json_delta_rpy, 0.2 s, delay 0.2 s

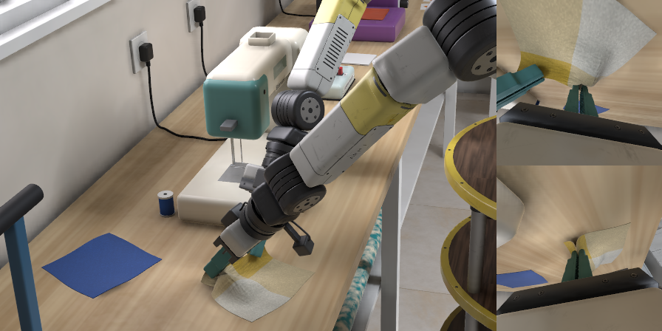R 582 350 833, 17 59 -79, -96 28 0, 3. L 627 424 834, 62 -18 -76, 28 96 0, 6. Camera 145 1533 1586, 31 -85 -42, -95 -32 -6

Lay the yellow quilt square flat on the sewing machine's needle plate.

{"right": {"position": {"x": 2.1, "y": -2.8, "z": 39.0}, "rotation": {"roll": -0.4, "pitch": 0.1, "yaw": -5.4}, "grip": 0.04}, "left": {"position": {"x": 7.0, "y": -9.6, "z": 38.9}, "rotation": {"roll": -0.1, "pitch": 0.3, "yaw": -5.5}, "grip": 0.01}}
